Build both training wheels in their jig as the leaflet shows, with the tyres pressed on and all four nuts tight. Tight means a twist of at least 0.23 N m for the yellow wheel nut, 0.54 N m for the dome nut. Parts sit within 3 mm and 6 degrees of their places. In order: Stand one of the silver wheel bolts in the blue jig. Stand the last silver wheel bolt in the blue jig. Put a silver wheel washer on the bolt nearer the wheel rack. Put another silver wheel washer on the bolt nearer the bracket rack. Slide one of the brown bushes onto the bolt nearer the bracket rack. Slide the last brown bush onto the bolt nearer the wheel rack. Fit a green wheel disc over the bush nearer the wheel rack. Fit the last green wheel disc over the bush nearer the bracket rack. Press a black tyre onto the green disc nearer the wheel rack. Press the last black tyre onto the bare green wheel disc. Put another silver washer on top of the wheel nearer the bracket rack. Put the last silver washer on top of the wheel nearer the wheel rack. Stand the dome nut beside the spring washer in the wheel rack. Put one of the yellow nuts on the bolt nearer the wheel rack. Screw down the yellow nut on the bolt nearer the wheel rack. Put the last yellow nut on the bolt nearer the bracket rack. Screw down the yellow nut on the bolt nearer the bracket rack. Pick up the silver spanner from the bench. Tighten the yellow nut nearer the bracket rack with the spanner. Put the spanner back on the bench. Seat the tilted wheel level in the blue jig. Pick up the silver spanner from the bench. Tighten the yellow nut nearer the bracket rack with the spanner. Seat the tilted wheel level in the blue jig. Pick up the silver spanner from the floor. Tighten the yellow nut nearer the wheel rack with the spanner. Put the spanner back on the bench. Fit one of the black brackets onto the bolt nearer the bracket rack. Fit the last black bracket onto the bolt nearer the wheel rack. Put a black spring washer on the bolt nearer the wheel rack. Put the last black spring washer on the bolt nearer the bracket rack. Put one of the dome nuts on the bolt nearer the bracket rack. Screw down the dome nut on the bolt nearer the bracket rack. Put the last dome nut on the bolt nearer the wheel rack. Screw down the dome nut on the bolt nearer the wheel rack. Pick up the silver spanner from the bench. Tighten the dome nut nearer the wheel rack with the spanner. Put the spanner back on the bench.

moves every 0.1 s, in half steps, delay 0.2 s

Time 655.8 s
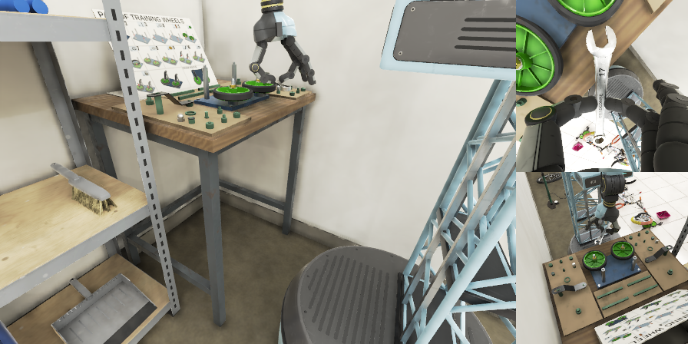C529 R518528445515599502597484521009t500481658i530595676m500513661r470595676e535354407

R507498487500464500500
R506498489500464500500
R504500499500464498500
R498502510500462500500
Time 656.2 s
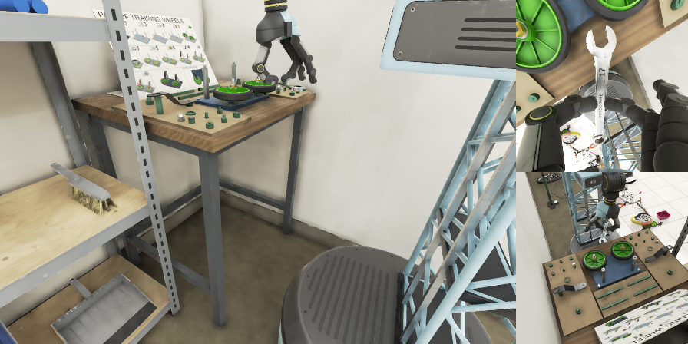C529 R519528443514599506588484545009t500481658i530595676m500513661r470595676e537352405

R495504515500462500500
R497504516500462500500
R495502515500462500500
R495502515500464500500
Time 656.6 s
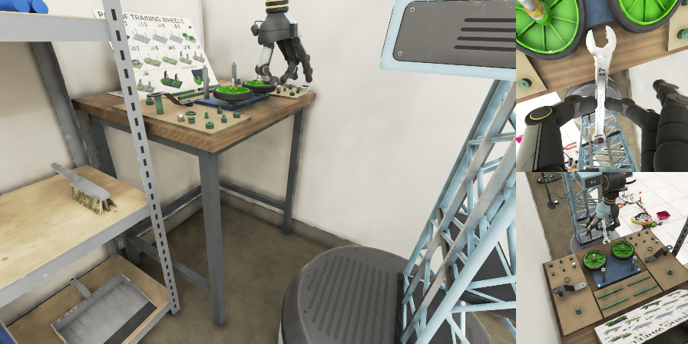C529 R519529446512599510573484567009t500481658i530595676m500513661r470595676e537353407

R494502517500464500500
R494502517500462500500
R494502517500462500500e513502519
R496502518502462502500
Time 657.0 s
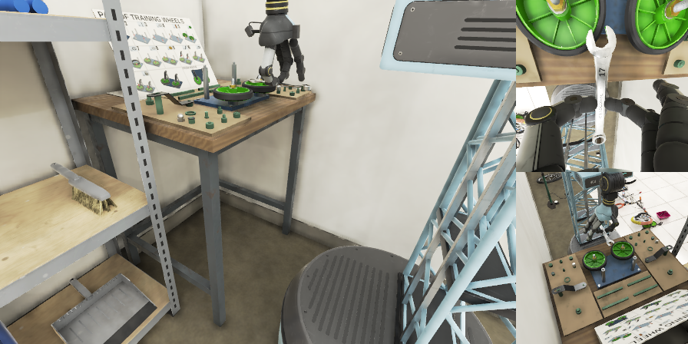C529 R517529449510599513552484584009t500481658i530595676m500513661r470595676e538353409

R497502516502464502500
R493502515500464500500
R489504516500468500500
R486508520500472500500
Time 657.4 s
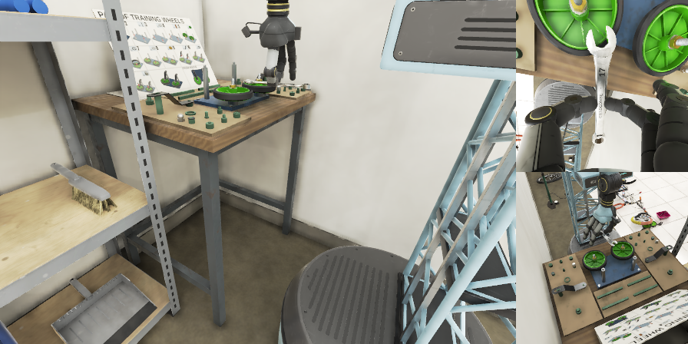C529 R516530452506599515529484595009t500481658i530595676m500513661r470595676e540354412

R482508517500476500500
R483508515500478500500
R490504510500486502500
hold
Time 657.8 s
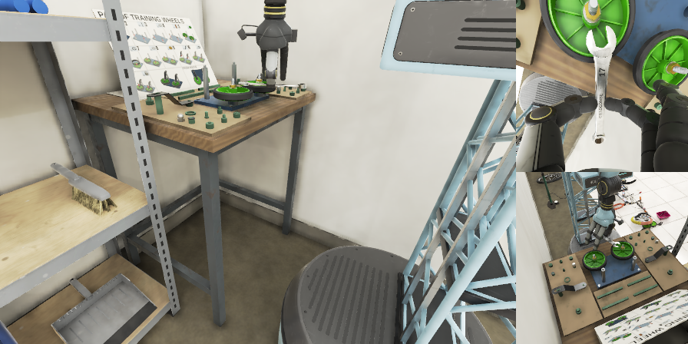C529 R513532456503599516511484598009t500481658i530595676m500513661r470595676e540355416

hold
hold
hold
R496500497
R493502496
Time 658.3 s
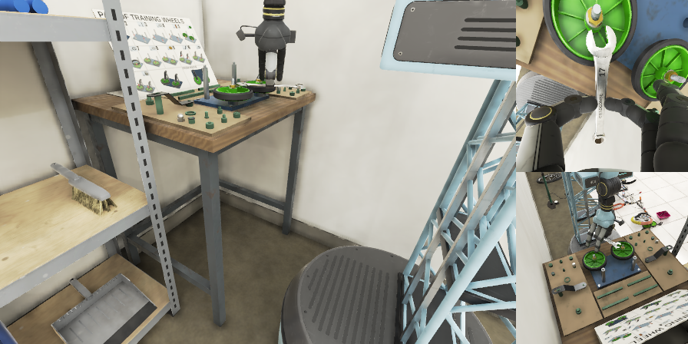C529 R512532457502599515508484598009t500481658i530595676m500513661r470595676e540356417

R491502496
R492502498
R492500498
R490500498
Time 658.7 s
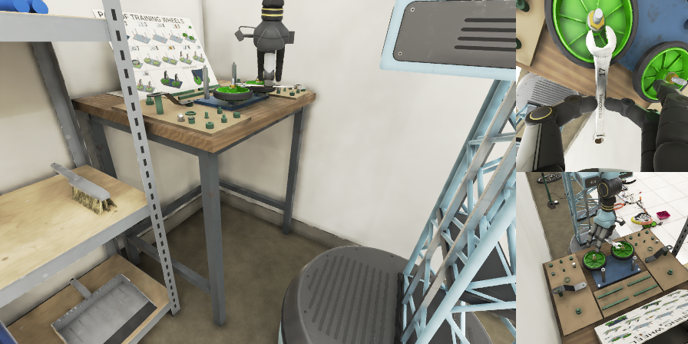C529 R511533456502599515508484598009t500481658i530595676m500513661r470595676e539356417

R491498496
R493498496
R494498499
R498500500
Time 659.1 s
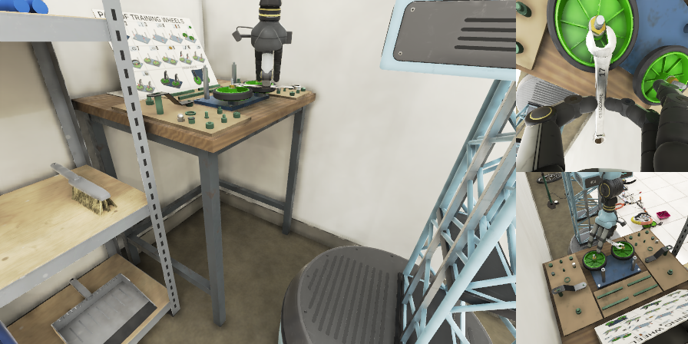C529 R509533456502599515508484598009t500481658i530595676m500513661r470595676e538356416

hold
hold
hold
R499500504500496498500
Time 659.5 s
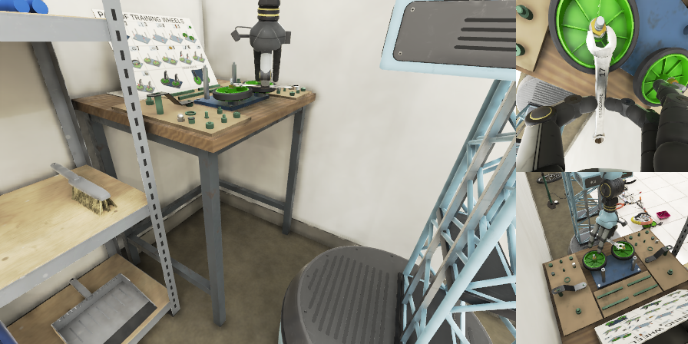C529 R509533455502599516509484598009t500481658i530595676m500514661r470595676e538356416

R499500506500492498500
R498500508500490500500
R501498506500492500500
R501498504
